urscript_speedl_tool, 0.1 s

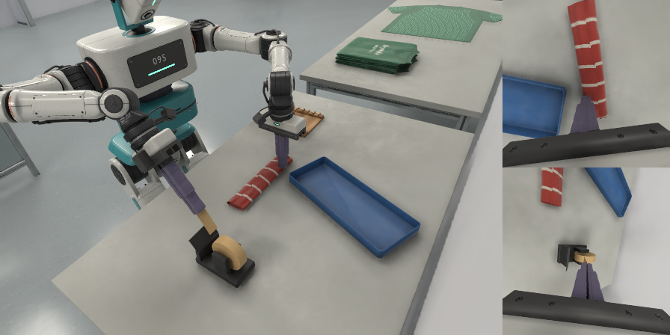R -154 497 490, 50 77 -38, 62 -63 -47, 1. L 46 632 788, 0 100 0, -80 0 60, 0. Base. Camera 659, -5 63 77, 100 8 0

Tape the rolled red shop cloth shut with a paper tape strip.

speedl(in_tool([0.063, -0.039, -0.035, 0.00, 0.00, 0.00]), a=5) # right
rq_move(255) # right
speedl(in_tool([0.000, 0.000, 0.000, 0.00, 0.00, 0.00]), a=5) # left
rq_move(255) # left
set_base([0.000, 0.000, 0.00])
